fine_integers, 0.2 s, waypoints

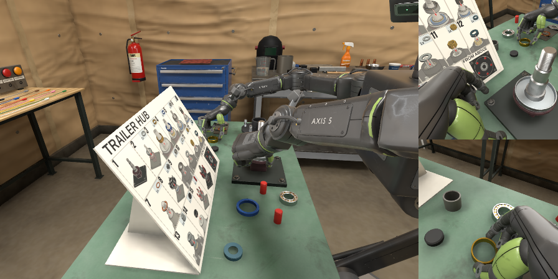R 567 -242 17, -5 48 -88, 99 14 1, 26, tips 15 19 125, 15 75 125, 6 44 74, -10 40 66, -22 39 60. L 407 65 99, -17 -47 -86, -93 37 -1, 44, tips 15 -7 124, 15 -87 125, 6 -44 74, -10 -40 66, -21 -39 59. Base. Camera 428 629 423, 16 -89 -43, -99 -17 -2
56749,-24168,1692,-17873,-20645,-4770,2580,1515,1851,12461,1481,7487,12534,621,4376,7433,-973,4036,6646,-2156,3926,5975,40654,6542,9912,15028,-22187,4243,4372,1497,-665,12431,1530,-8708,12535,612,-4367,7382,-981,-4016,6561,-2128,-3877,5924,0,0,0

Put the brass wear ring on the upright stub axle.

56729,-24131,1764,-17882,-20648,-4759,966,1515,2852,12261,1581,6487,12334,621,4376,7133,-974,4036,6346,-2056,3926,5675,41517,10983,9413,14261,-22744,3980,4304,1497,-565,12431,1430,-8708,12536,612,-4367,7482,-981,-4016,6661,-2157,-3878,5871,1,-16,0
